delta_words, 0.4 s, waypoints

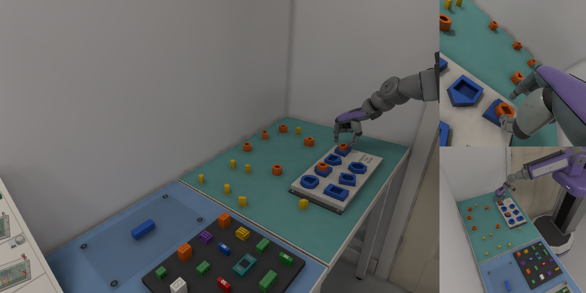R 400 467 858, -2 100 3, -71 -4 71, 13, tips 15 23 122, 16 70 123, 7 32 73, -8 28 67, -17 31 58. Base. Camera 1272, -3 47 88, 100 6 0

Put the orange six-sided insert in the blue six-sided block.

R left 116 up 11 away 31 tipnear 1 cw 7 tipright 1 open 9t500495500i499506500m499503511r499502510l500502510 B500500500
